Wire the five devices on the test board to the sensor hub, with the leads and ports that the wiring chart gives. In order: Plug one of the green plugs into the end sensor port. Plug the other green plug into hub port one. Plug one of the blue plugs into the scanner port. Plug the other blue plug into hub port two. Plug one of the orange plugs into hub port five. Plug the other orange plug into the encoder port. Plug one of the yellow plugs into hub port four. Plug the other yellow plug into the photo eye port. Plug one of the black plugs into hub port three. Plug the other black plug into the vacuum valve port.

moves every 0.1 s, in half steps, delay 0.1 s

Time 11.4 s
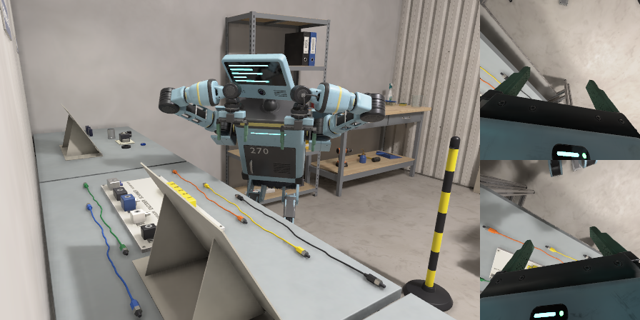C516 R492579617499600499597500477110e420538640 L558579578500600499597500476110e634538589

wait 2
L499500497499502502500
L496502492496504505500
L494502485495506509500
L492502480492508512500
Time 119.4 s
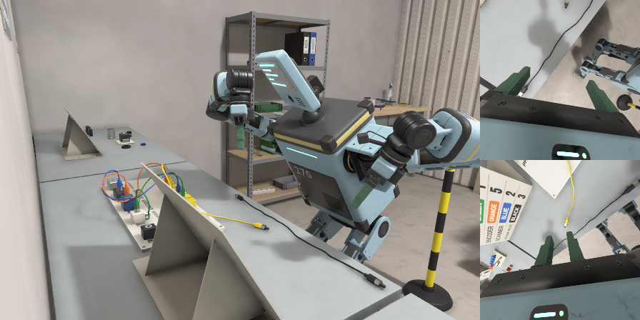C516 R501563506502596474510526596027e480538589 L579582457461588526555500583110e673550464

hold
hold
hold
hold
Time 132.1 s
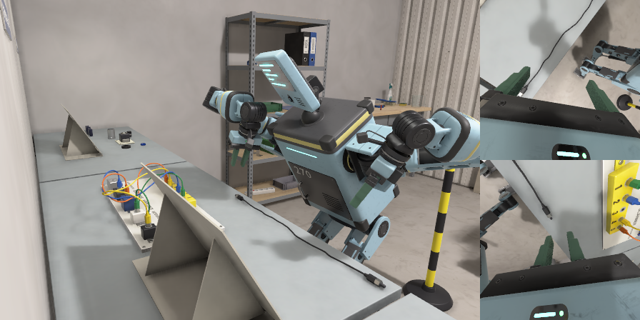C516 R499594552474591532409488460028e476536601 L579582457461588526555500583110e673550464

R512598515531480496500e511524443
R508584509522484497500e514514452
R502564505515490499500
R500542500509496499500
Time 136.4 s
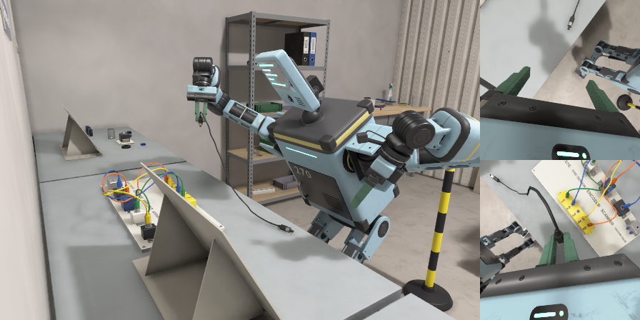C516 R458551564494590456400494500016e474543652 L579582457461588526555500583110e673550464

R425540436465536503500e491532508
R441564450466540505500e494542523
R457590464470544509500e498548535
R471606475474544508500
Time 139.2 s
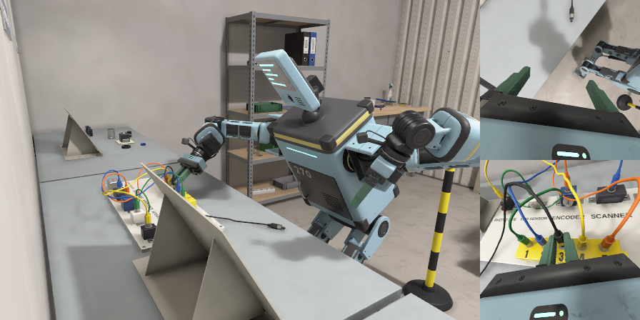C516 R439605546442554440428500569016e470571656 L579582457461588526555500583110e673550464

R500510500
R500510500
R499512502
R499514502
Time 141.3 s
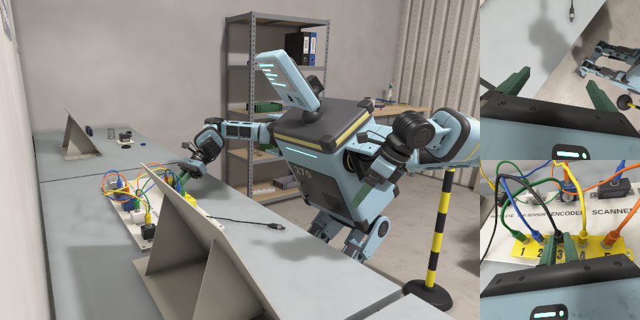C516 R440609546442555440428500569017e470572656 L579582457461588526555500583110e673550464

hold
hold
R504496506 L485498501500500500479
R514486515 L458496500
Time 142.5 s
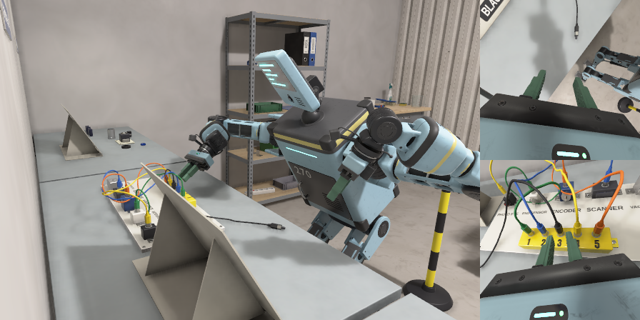C516 R446602553442555440428500569024e473570663 L561580457462589526555500583054e648572441

R519476519 L447496512498500495500e358590458
R523468525 L432496519496500494500
R524460527500498500500 L425496527494498492496
R519442519e514474520 L421496540494498487500e376492491
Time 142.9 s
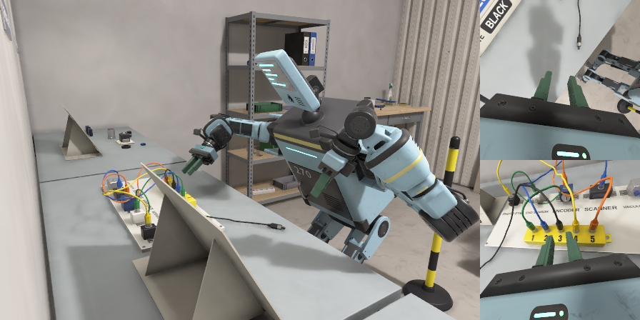C516 R451595558442555440428500569024e476568668 L547579461466591523554499584028e618585434

R513430513e509468510 L414498553493498485500e387462497
R507424504e504468501 L412504560489496482500e399436503
R504422501 L419510563486496478500e405428512
R502424501 L439524561483494471500e411430520
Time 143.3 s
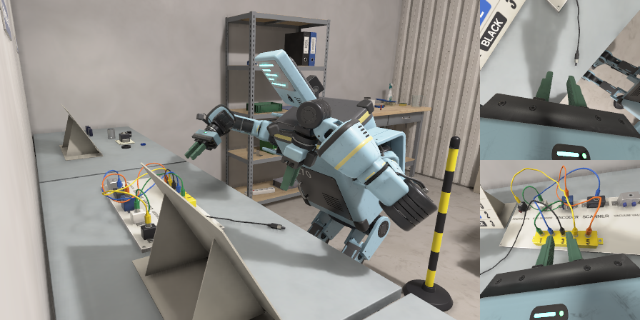C516 R453579560442555440428500569024e477561669 L529580474479597515552498585028e594573435

R500432500 L462538555481494464500e421432526
R500442500 L487546544480494461500e433442528
R503458499e499486496 L502552537478492461500e443454529
R500482500e499496497 L512554532478492461500e448458533
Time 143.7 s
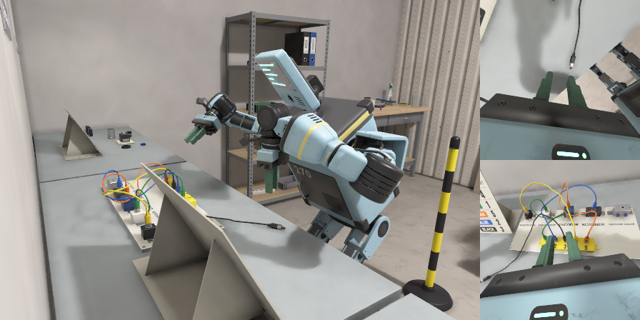C516 R453566560442555440428500569024e478556667 L524590485508600498547498588028e578560442

R498506499e500502500 L515554531480494459500e446464534
R498508499 L515554531480494461500e444466540
L516560529479494463500e443474544
L513562524483494469500e450478542
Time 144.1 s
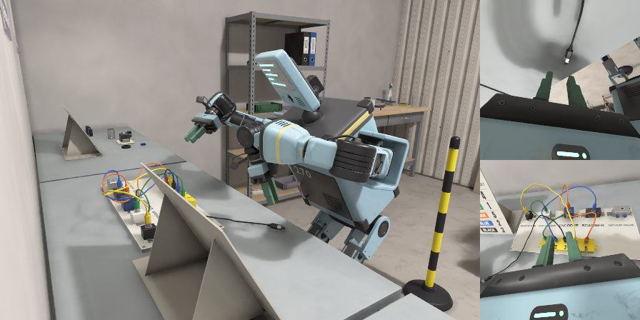C516 R452567560442555440428500569024e477556667 L528603491538591483542499591028e566553450

L509564516488494475500e458488536
L504556508493496485500e472490526
R500500500 L501546503e481494519
L500524500500500500500e496492507
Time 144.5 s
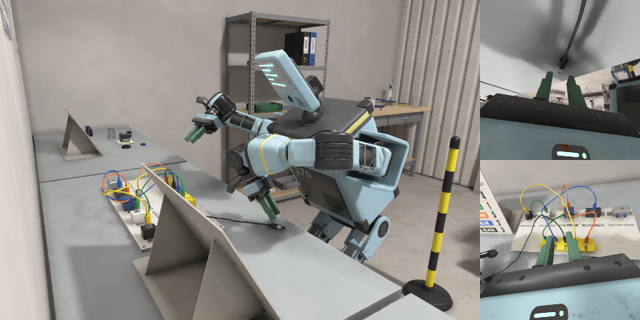C516 R452567560442555440428500569024e477556667 L529615494550584479539500592028e559551457

Le499496502
hold
hold
L500514500501502498496e497500503
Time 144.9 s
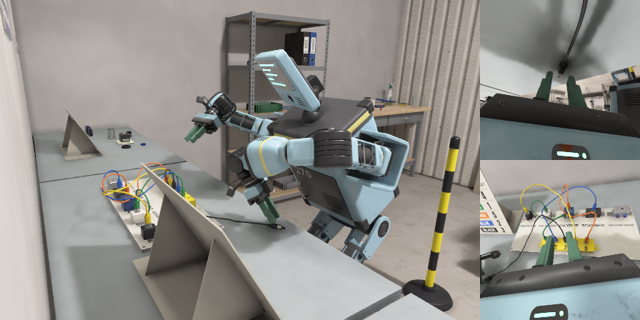C516 R453567560442555440428500569024e478556667 L529616494550584479539500592028e559550457

L502526501501504498500e492490512
L502528501
L500520500
L500512500
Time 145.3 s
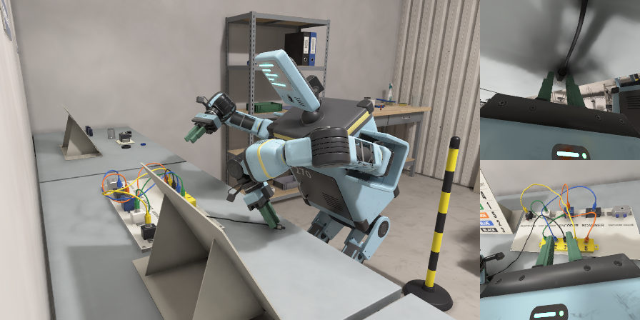C516 R452567560442555440428500569024e477556667 L529621494550584478541499591024e557550458

L500504500
hold
L500500500500500500475
hold
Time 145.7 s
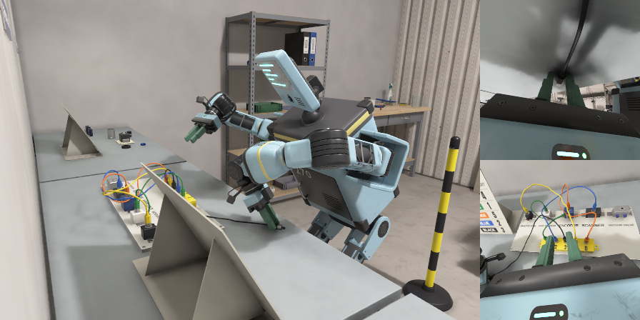C516 R453567560442555440428500569024e477556667 L529622494550584478541500591020e557550458

hold
hold
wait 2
L498474499499500502500
L493446502501498504500
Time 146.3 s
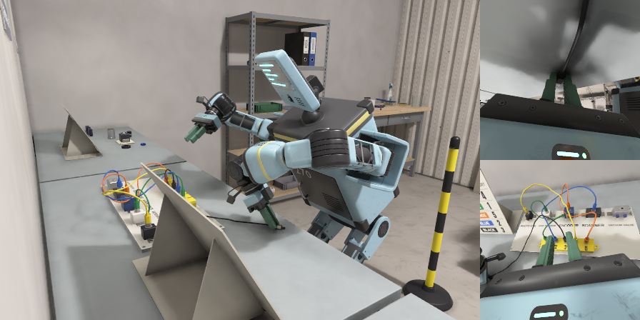C516 R452567560442555440428500569024e477556667 L529620493550584478541500591015e558549458

L471428511503496516500
L442422520504494527500
L424422525505492534500
L416428528508492539500e504460520
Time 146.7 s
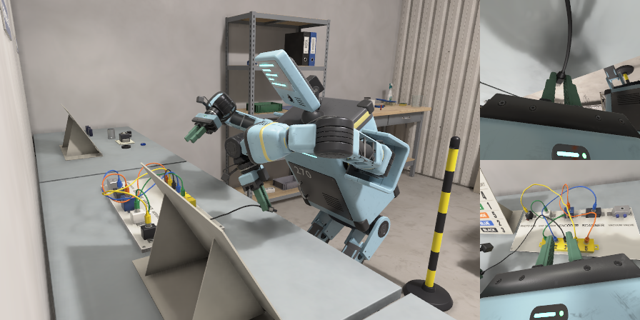C516 R453567560442555440428500569024e477556667 L518603497535592482537504593015e560541461

L412430529508492543500e504462520
L410430528508490543500e501468522
L410430528508490543500
L410430528508490543500
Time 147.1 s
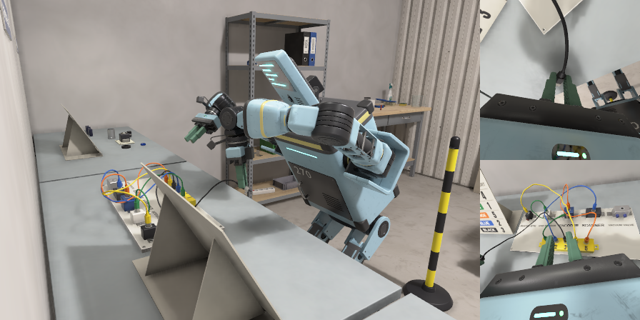C516 R453567560442555440428500569024e477556667 L498587504505599490528508596015e560534466

L409428530508490545500
L410430528508492545500
L415434526507492541500
L422438524507492536500
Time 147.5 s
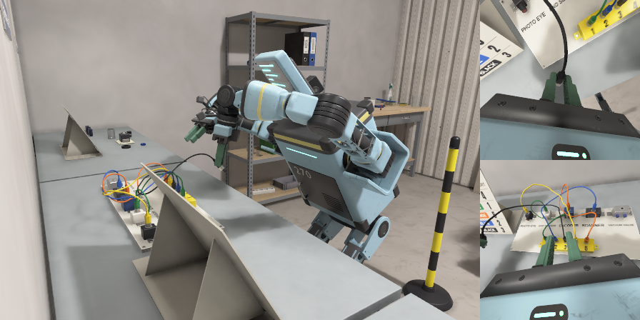C516 R453567560442555440428500569024e477556667 L479572510474596496518509598015e558530471

L433448521506492532500
L448460516504494527500
L471478509501498515500
hold
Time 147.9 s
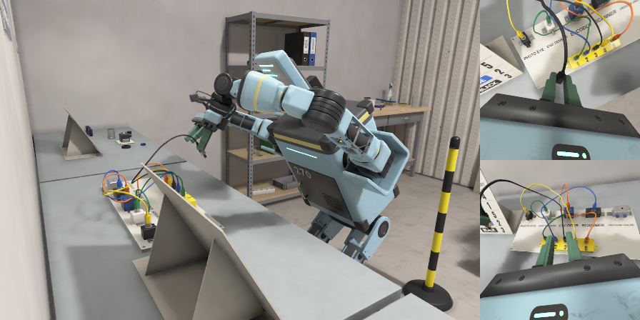C516 R452567560442555440428500569024e477556667 L468563514457590497513509599015e556528475

hold
L501500498
hold
hold
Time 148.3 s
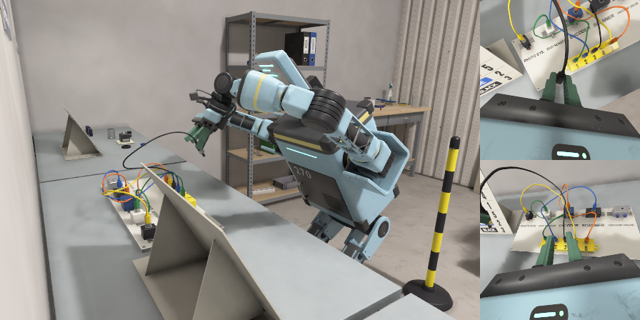C516 R453567560442555440428500569024e477556667 L468563514456590498513509599015e556528475

hold
B501498500
B502495500
B503491500
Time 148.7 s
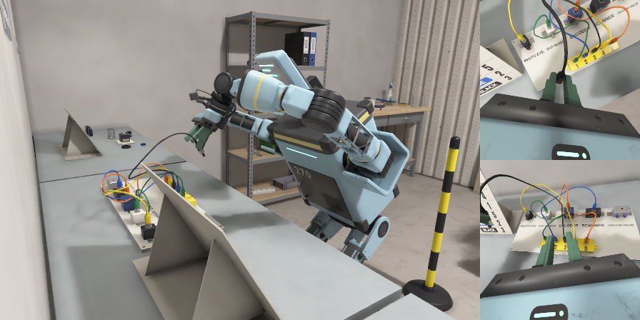C516 R452567560442555440428499569024e477556668 L467563514456590498513509599015e555528475

B505487500
B507483500
B509479500
B510476500
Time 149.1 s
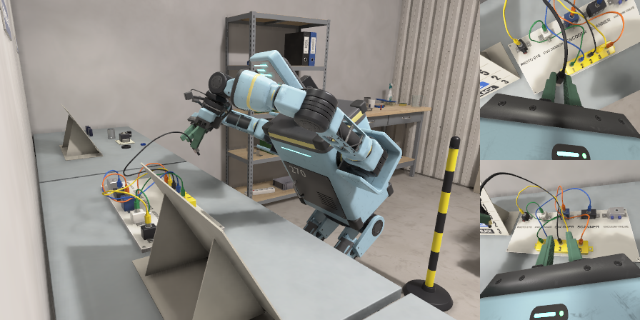C516 R446567565442555440428499569024e470556672 L461563519456590498513509599015e549528480

B511473499
B512470499
B513468500
B514466500
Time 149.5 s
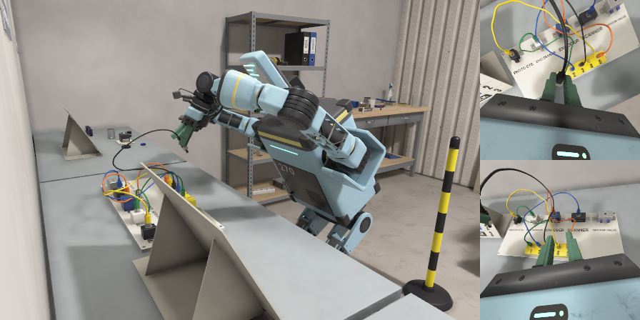C516 R434567574442555440428500569024e459556681 L449563528456590498513509599015e538528489

B515465500
B515464500
B515463499
B515462499
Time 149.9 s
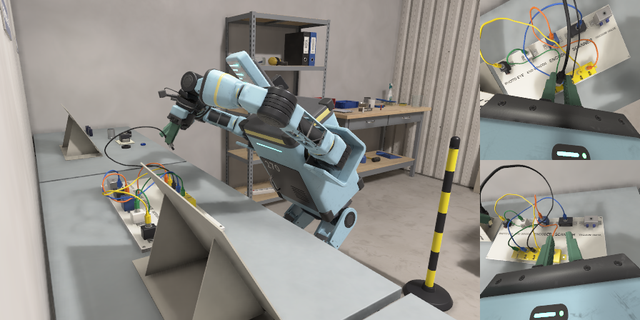C516 R420567584442555440428500569024e445556691 L435563538456590498513509599015e524528499

B515463500
B515464500
B514465500
B513467500
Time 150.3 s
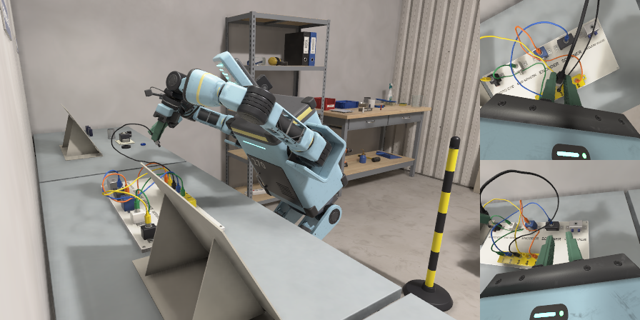C516 R406567595442555440428500569024e431556702 L421563549456590498513509599015e510528509

B513469499
B512472499
B510475500
B509478500
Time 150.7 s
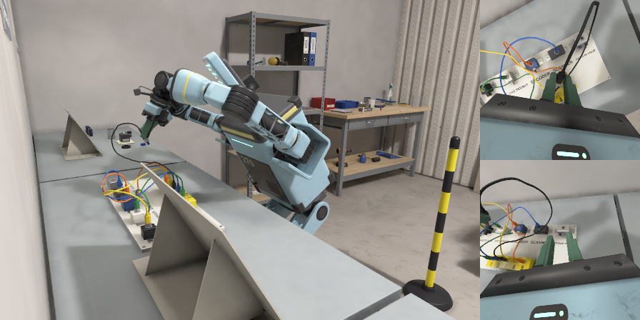C516 R395567603442555440428500570024e421556710 L410563557457590498513509599015e498528518

B508481500
B506485500
B504490500
B502494500
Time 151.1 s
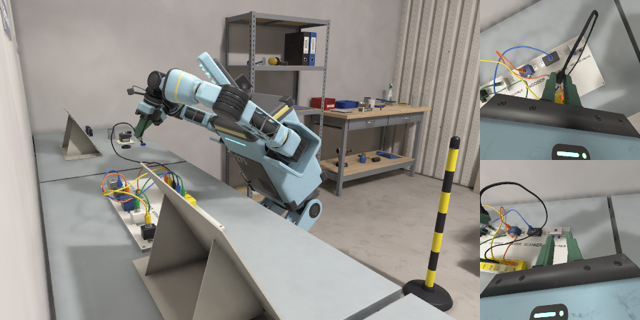C516 R389568608442555440428500570024e415556715 L404563562457590498513509599015e492528522

hold
hold
hold
hold
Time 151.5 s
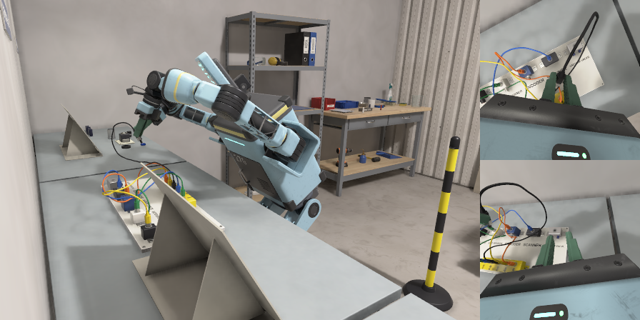C516 R389567608442555440428500570024e414556715 L404563562456590498513509599015e492528522

hold
hold
L471506509501498509500
L438512521504494518500
L411514531505492527500
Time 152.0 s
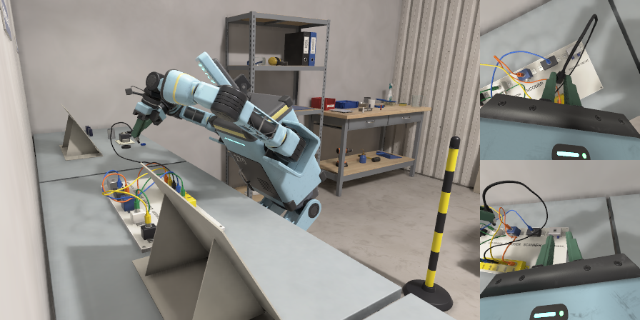C516 R389567608442555440428500570024e414556715 L397564564451587498511508599015e489530525

L395512536507492534500
L395528534508492539500
L405550529507492541500
L433576521508492539500
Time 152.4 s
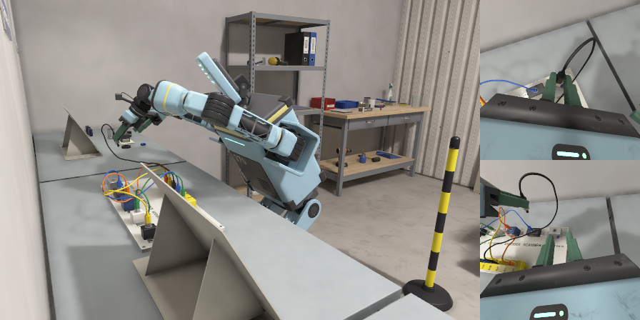C516 R389567608442555440428500570024e414556715 L375571571430571499502504600015e480537532

L462594512505492534500
L481594506504496525500
L490584505503498516500e488538492
L497568503503498510500e491530495
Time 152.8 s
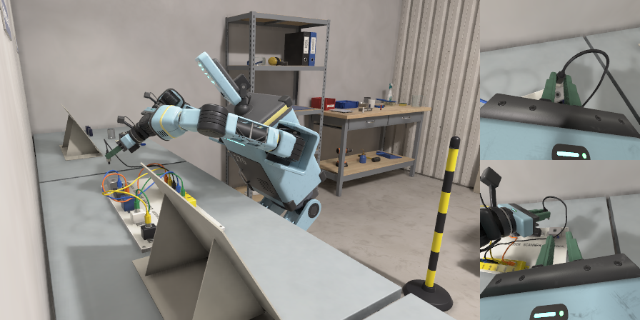C516 R389567608442555440428500570024e414556715 L369590573417556498498501600015e477546531

L499552502
L501528498
L500508500
hold
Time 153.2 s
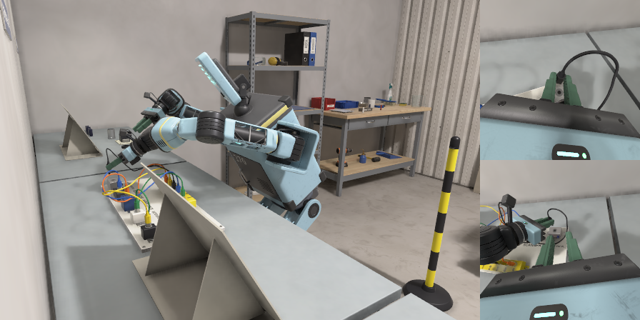C516 R389567608442555440428500570024e414556715 L369597573416555498497500600015e476549530

hold
hold
L504506506
L509514510
L509518511
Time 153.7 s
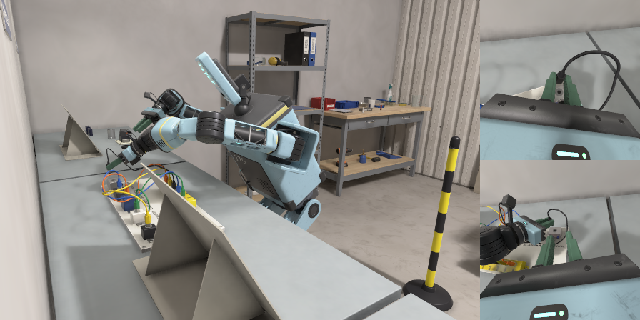C516 R389567608442555440428500570024e414556715 L370598574417555498498500600015e476550530

L506518508
L504516506
L501512503
L502508501
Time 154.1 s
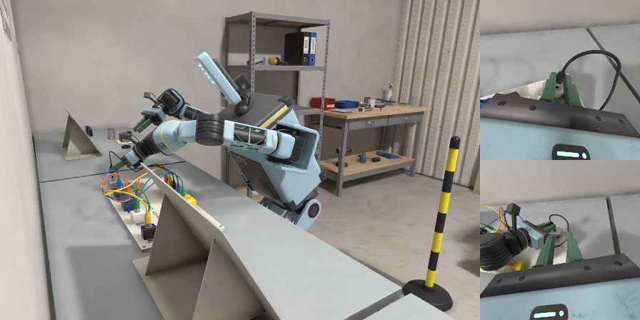C516 R389567608442555440428500570024e414556715 L371602576416555498497500600015e475552530

hold
L500500500
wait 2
L499502502
L497506501
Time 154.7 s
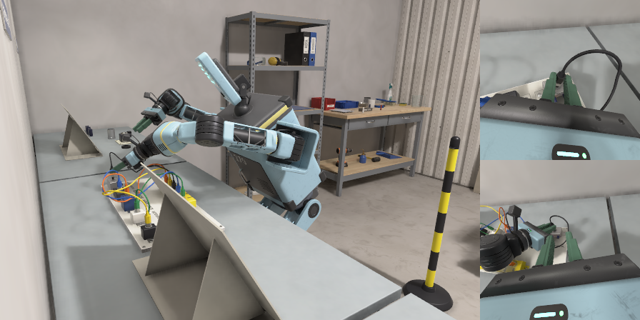C516 R389567608442555440428500570024e414556715 L371603576417555498497500600015e475552530

L498510499
L500512500
L502512501
L500514500
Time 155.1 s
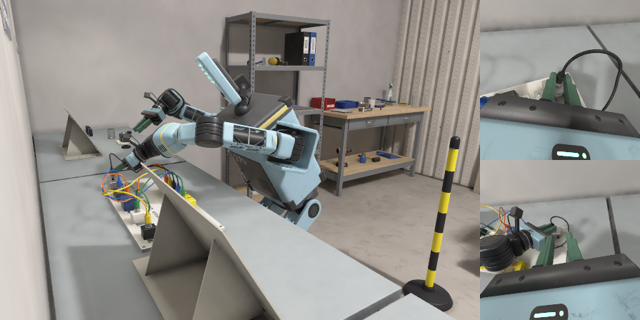C516 R389567608442555440428500570024e414556715 L371604576416555498497500600015e475554530

L500516500
L498518499e496504505
L498520499
L498524499
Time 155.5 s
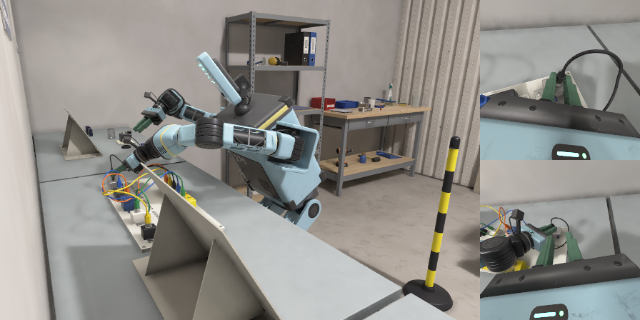C516 R389567608442555440428500570024e414556715 L371605576416554498498500600015e475554530

L498528499499500496500
L498528499
L498524499
hold
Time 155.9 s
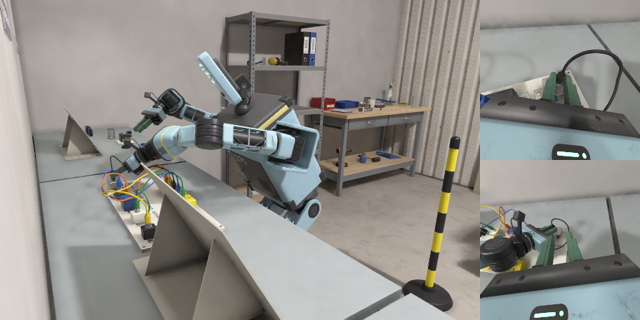C516 R389567608442555440428500570024e414556715 L371607576415553498498500600015e474555530

hold
hold
L498518499
L498510499
L498502499
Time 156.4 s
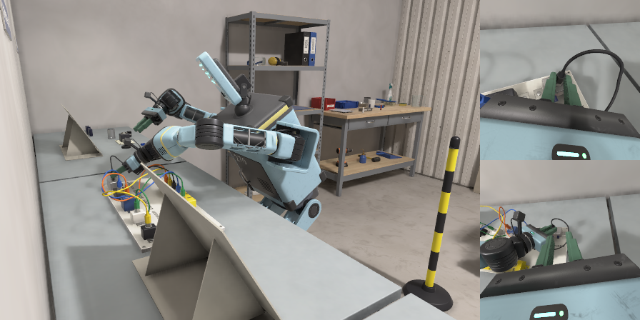C516 R389567608442555440428500570024e414556715 L371607576416554498498500600015e475555530

L498496499
hold
hold
L500494500500500500510
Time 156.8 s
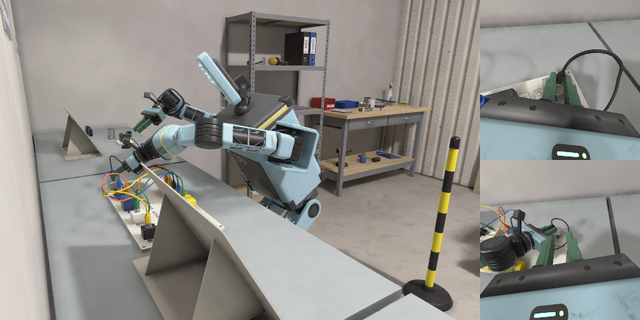C516 R389567608442555440428500570024e414556715 L371607576417556498498500600015e475554531

L500494500500500500508
L500500500
hold
R500498500500498500503 L504498501
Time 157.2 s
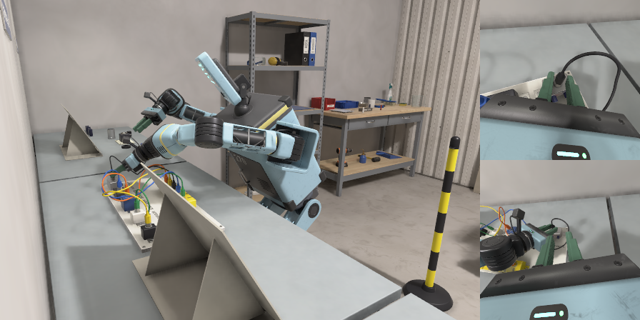C516 R389567608442555440428500570024e414556715 L371606576417556498498500600023e475554531

R499486502503492499500 L527484501
R499474502505484498500 L554464502e527460471
R499460502507476498500 L578448501e540442463
R497450503510470497503 L592436502e551438456
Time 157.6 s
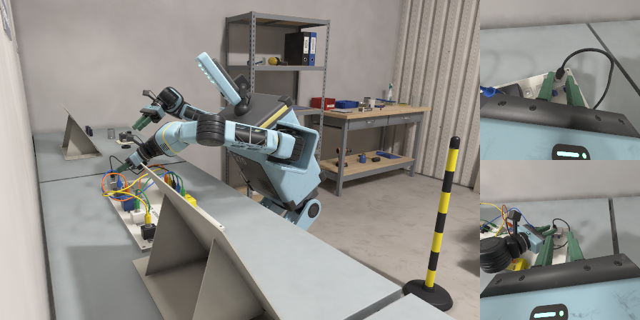C516 R389563608448557437422499563027e415555716 L379600576417555498498500600023e480546525

R496448505510466497500 L596428497e560436455
R496448507510464497500 L592424490501504498504e567436458
R494452513508462496500 L574414475499510496500e571458446
R490460516510462497500 L555406458498514493504e571486434
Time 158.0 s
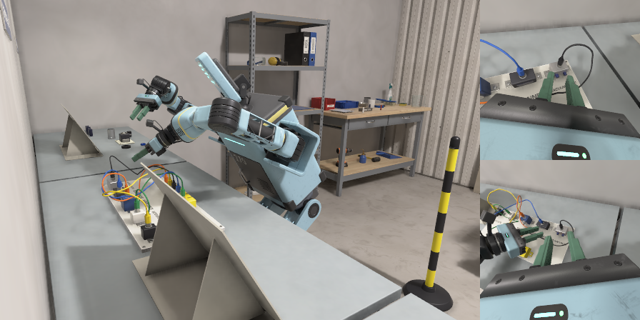C516 R387552610467563430409497541030e415553715 L399584575417556500500500600027e494534514

R483468518510464497500 L540410438499518491500e569512429
R480474521510464497500 L533420423499520491500e570518433
R482474521510466497500 L534438406499522491500
R487470519510468497500 L538454397499520491500
